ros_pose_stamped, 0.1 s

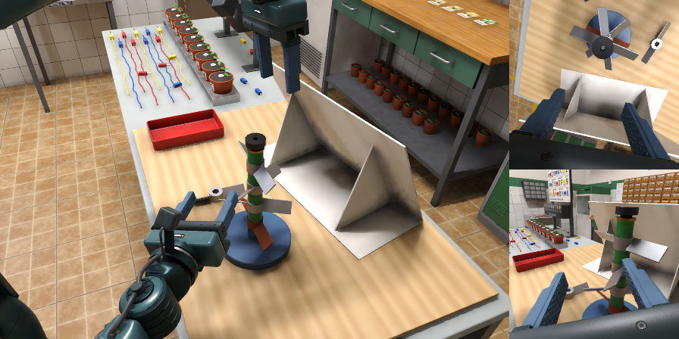R 485 122 203, 33 94 -3, 92 -32 25, 66. L 602 223 371, 13 -6 -99, -43 90 -11, 68. Camera 525 -356 656, 5 77 -63, 100 -6 0
right_pose: {position: {x: 0.4854, y: 0.1219, z: 0.2035}, orientation: {x: -0.529, y: -0.483, z: -0.616, w: 0.329}}
right_gripper: {position: 0.0660}
left_pose: {position: {x: 0.6023, y: 0.2230, z: 0.3709}, orientation: {x: -0.223, y: 0.972, z: -0.043, w: 0.055}}
left_gripper: {position: 0.0684}

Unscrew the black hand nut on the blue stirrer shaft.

right_pose: {position: {x: 0.4915, y: 0.1290, z: 0.1967}, orientation: {x: -0.577, y: -0.435, z: -0.615, w: 0.315}}
left_pose: {position: {x: 0.5931, y: 0.2145, z: 0.3619}, orientation: {x: -0.141, y: 0.989, z: -0.031, w: 0.042}}
left_gripper: {position: 0.0644}
